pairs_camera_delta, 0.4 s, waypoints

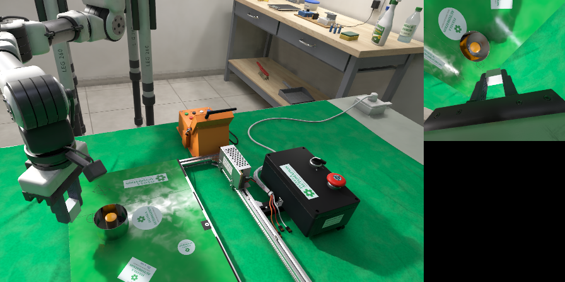R -262 124 527, -9 80 59, -19 57 -80, 30. Camera 1279, 9 -81 -59

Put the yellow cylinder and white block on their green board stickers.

position x=+80 y=-64 z=+100 rotation rx=+0.0 ry=-0.1 rz=-0.1 grip=-30
